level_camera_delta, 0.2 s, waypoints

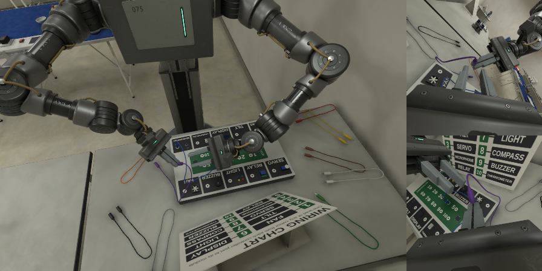R -142 663 346, 65 65 -39, -51 -1 -86, 2. L -76 640 343, -95 31 -11, -26 -53 81, 27. Base. Camera 831, -5 82 57, 100 6 0

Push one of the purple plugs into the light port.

R502499499500498498498 L501500501500500499500 B500500500
